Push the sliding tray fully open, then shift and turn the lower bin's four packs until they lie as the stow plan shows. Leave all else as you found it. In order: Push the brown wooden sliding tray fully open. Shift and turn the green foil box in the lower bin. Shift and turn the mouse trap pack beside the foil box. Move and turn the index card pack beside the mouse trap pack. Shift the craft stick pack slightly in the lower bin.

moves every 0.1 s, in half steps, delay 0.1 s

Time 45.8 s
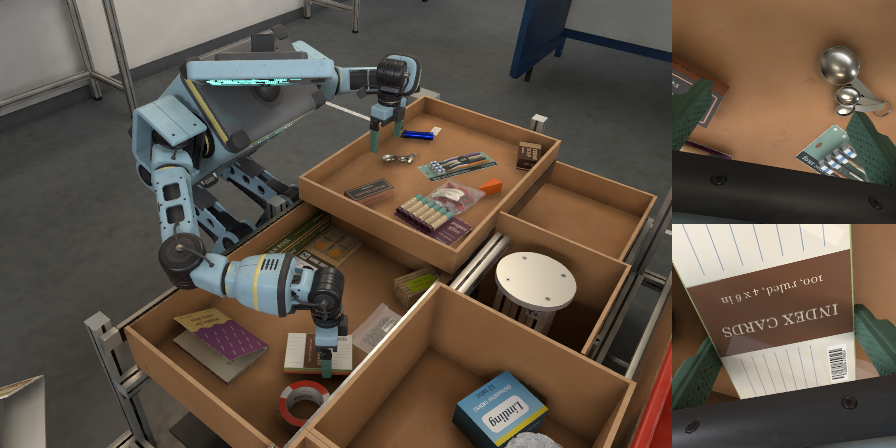C539 R499756453500600499508501600101e422698465 L542704601501600500561500579110e561682668

R469498591501530502500
R469498591501530502500
R469498589501530502500
R467498590503530501500
R466498588503532501500
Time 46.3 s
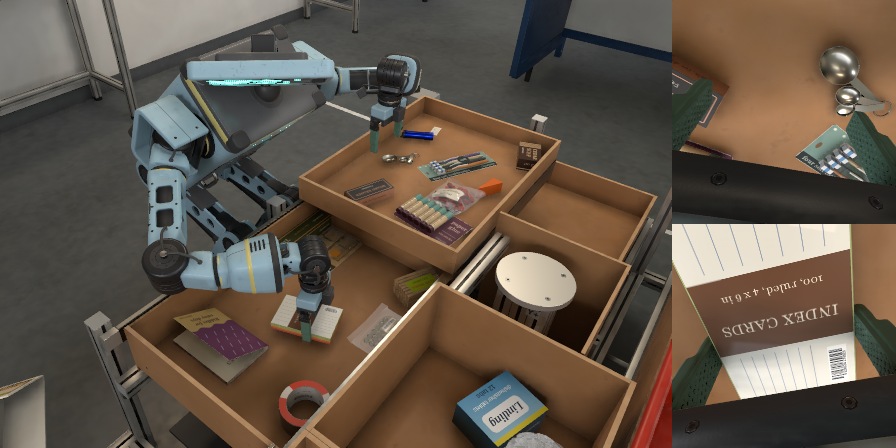C539 R491755478500600499536501593101e415702465 L542703601501600500561500579110e561682668

R464500585501532502500
R468502579501528502500e497512503
R473508568501524502500
R475512554501520502500
R483516536501512502500
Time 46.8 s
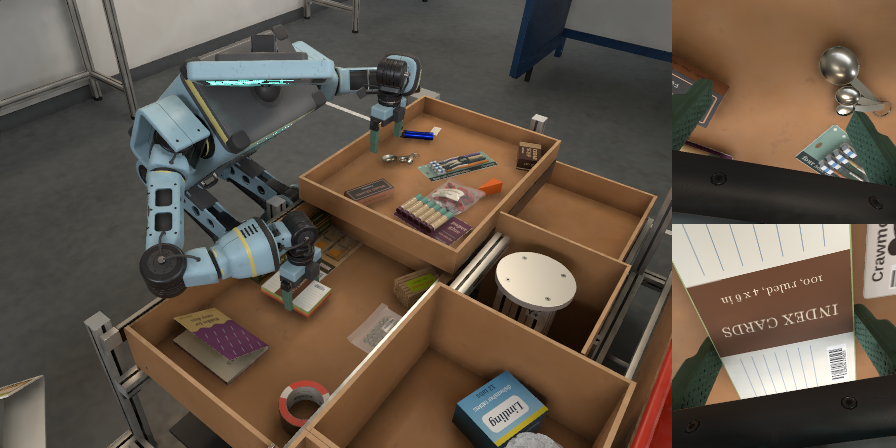C539 R483757499500600499559501580101e413706467 L542704601501600500561500579110e561682668

R490518522503506501500
R493510518
R494502516500500500500
R496500510
hold
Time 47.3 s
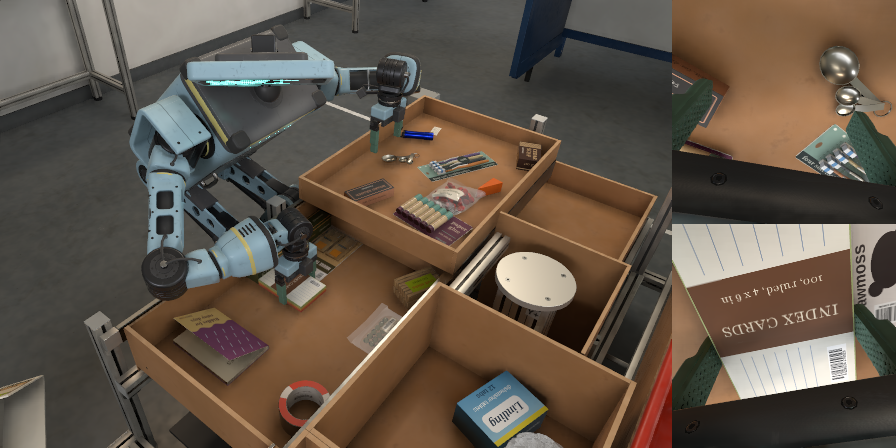C539 R481759504501600499562500579101e413708468 L543704601501600500561500579110e561682668

hold
R496504506501504502510
hold
hold
hold
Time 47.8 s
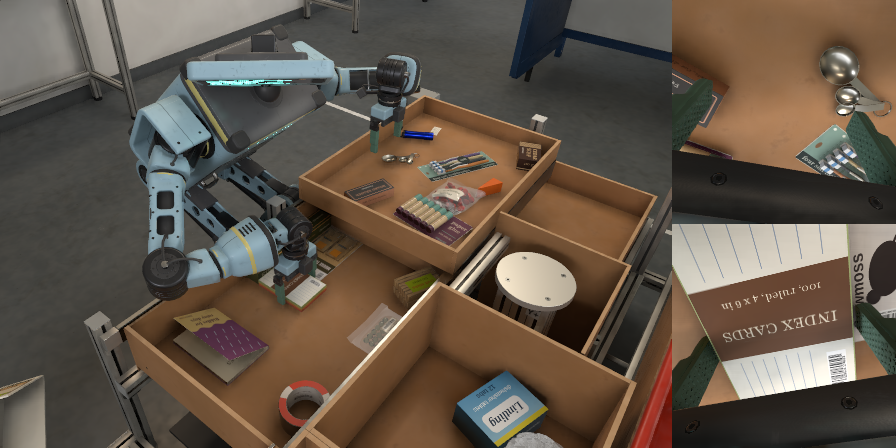C539 R480760505500600499563501578110e413709468 L542703601501600500561500579110e561682668

R500496500
R500476500
R502454499500498500500
R510448498501496497500
R525452498502492495460
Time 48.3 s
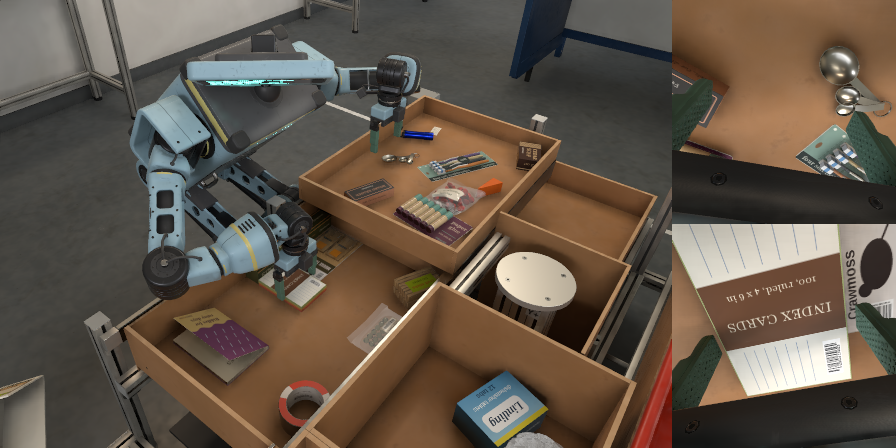C539 R481753505500600500562500578110e415706467 L542703601501600500561500579110e561682668

R551468498500484489460
R576486496499480483460e539490505
R592494496500476480470
R598492495501472478500
R602492496501470478500
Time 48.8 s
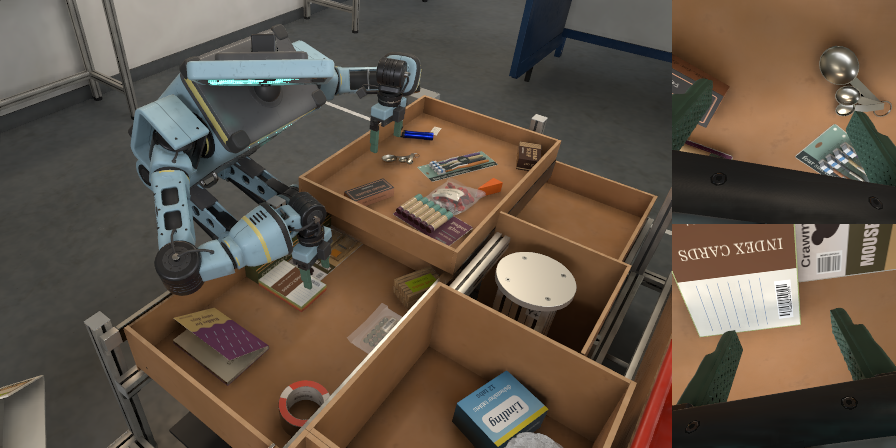C539 R499747504514599501547492588065e426704469 L542703601501600500561500579110e561682668

R602492496501472476500
R602492496501472476500
R602492496501470476500e544496516
R601492496501472476500
R596492496501474476500
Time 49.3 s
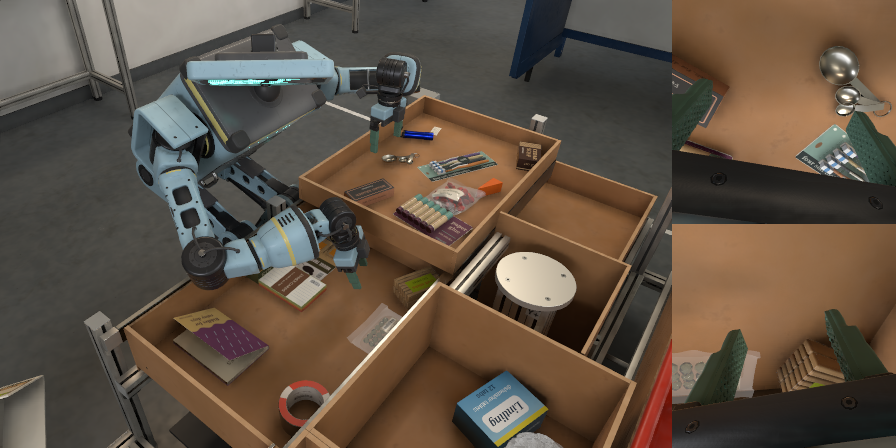C539 R528745503533594509518485597065e439704474 L542704601501600500561500579110e561682668

R577492498500478480500
R554496499501484487500
R530498498501492491500
hold
hold
